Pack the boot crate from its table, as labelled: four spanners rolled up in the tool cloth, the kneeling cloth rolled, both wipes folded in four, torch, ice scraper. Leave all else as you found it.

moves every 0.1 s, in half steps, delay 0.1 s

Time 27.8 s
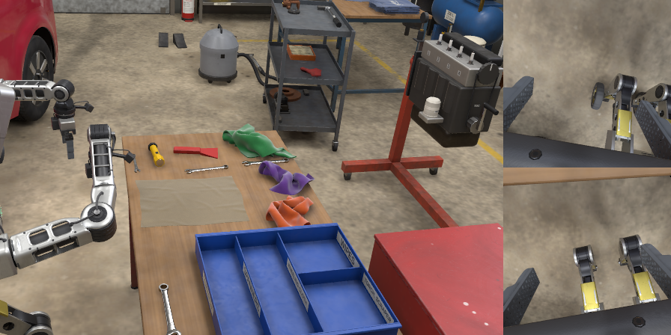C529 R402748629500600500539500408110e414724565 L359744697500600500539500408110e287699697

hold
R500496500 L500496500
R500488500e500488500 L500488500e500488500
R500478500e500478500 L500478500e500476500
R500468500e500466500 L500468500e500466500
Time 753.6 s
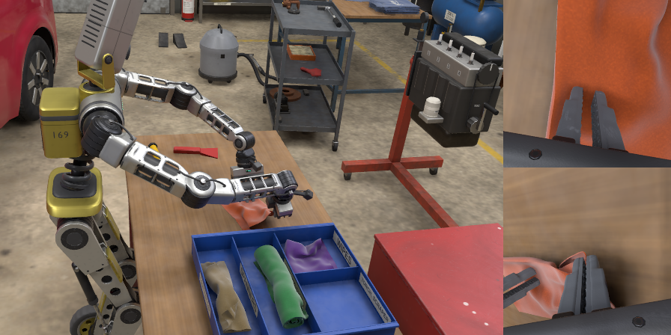C529 R539772658498586550528549417002e476717599 L518781689516595473404510475012e452706742

hold
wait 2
R500500500500500503500
R501496498502504504500
R504492498505506504500
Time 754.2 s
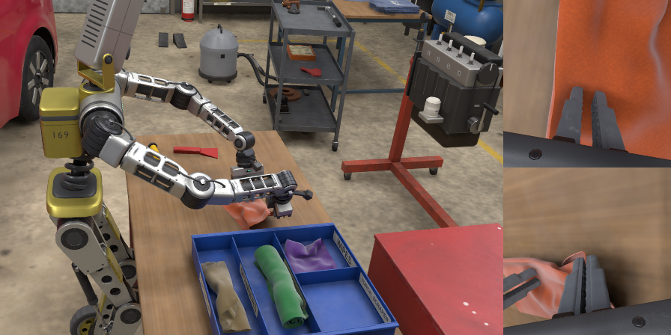C529 R539772658498586551527549417002e476717599 L518781689517595473404510475012e452706742

R502492497506508505500
R502492497506508505500
R502490497506508505500
R504490498506506505500e502492494
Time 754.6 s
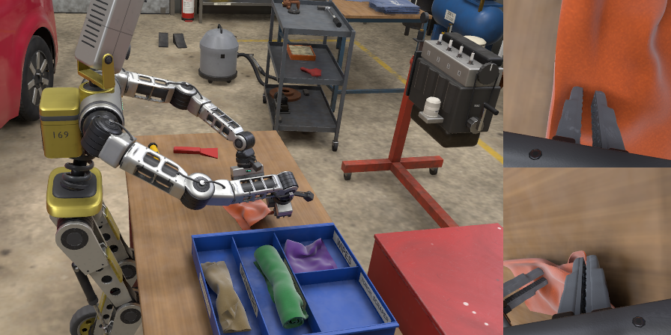C529 R539770657498584554522553418002e475717597 L518781689517595473404510475012e452706742

R503490500505506506500
R502490497505508506500 L499506502
R502490497506508505500
R502490497505506504500
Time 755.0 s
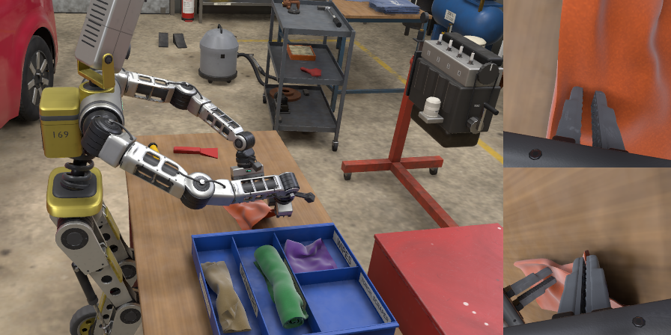C529 R540768657497582558515557420002e476716596 L518781689517595473404510475012e452706742

R502494497503504502500
hold
hold
R501502498498500499500
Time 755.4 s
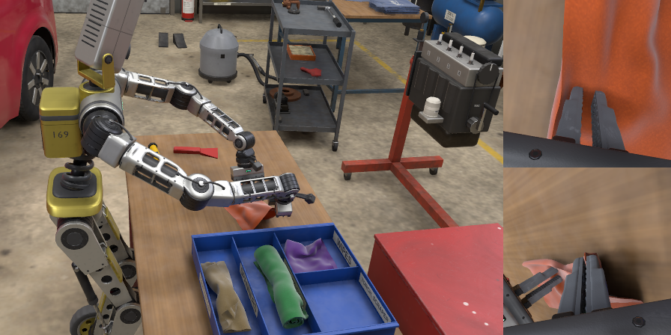C529 R540767656497580560512560421002e475716595 L518781689517595473404510475012e452706742

R500512500490500497500
R499522502479498495500
R496524502473496493500
R496524499473496493500
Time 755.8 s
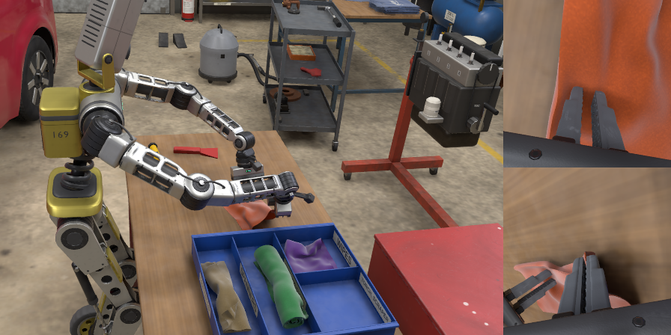C529 R540769656499584554514554417002e475716596 L518781689517595473404510475012e452706742

R496526499473494493500
R497530500473494493500
R497532500473494493500
R498528499475494494500
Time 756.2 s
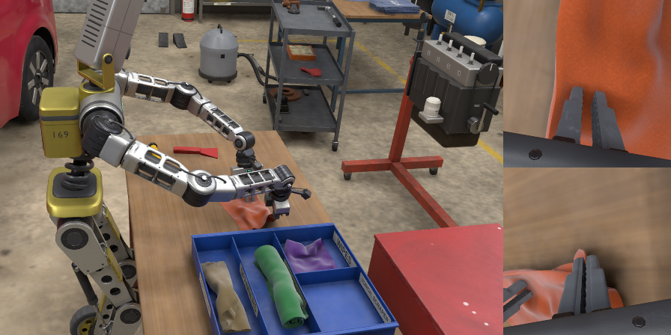C529 R539775656501593536520535409002e477715600 L518781689517595473404510475012e452706742

R500518497484496495500
R501506498494498498500
R500502500
hold
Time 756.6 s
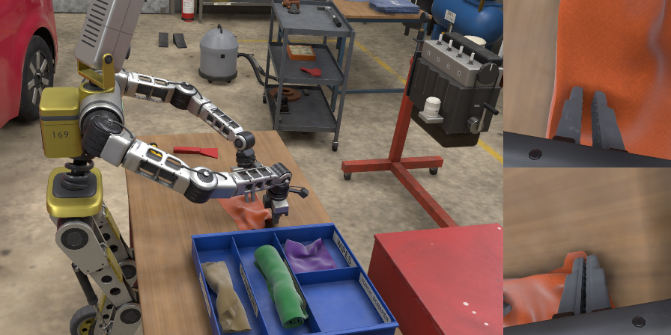C529 R538779656504597525523523406002e477715603 L518781689517595473404510475012e452706742

hold
hold
R500502500500500500515 L499502502
R500502500502500501520 L498498503
L498494503
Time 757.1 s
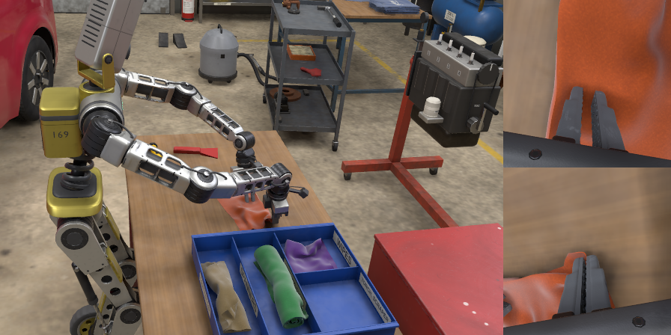C529 R538779656503597525523524406014e477715603 L518781689516595473404510475012e452706742

R499498502500498500509 L498490503501500498504
R499484502496496499500 L498480506
R498472499492492497509 L496470509502500497505
R496466495491490496500 L495462511501500496500
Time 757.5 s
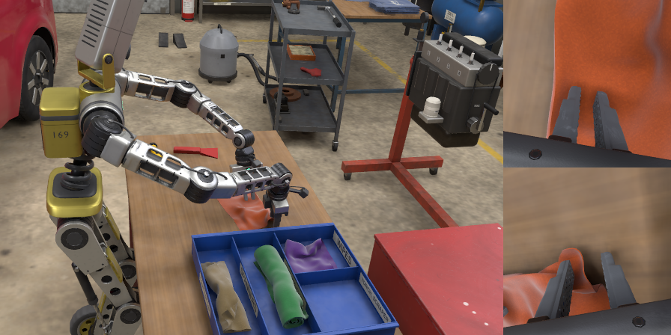C529 R538778656503597525525523406031e477714603 L518779690517595474404510475016e452704744

R495468494489488495507 L492462511501500496506
R490472497492480494500 L485468524502500497500
R483478500495474494506 L477476538504500498506
R481480499495472494500 L473480547e476476549
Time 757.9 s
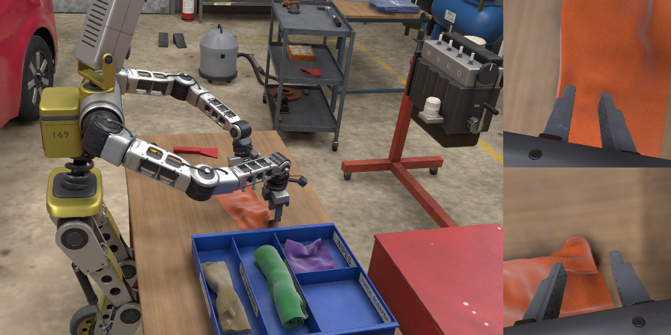C529 R537771656504598519535516408047e478711601 L516771693520595475404514475026e450700750

R480480500493470492506 L470478548503500500505e474474548
R483480500493470492500 L470480548504500498500e474476545
R483480500495470494506 L471482546504500498506
R483480500495472494500e500488483 L472482544503500500500
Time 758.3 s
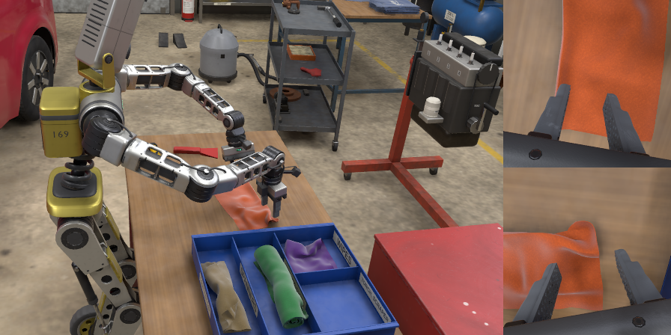C529 R533767656506599515555509417059e478710597 L510766703522595478404516475037e445695761

R481480499495472494507e501484481 L472480544504498501506
R481480499495470494500 L472480544506498499500
R484480498495470494506 L474480545504500498505
R483480500495470494500 L476480547504500498500
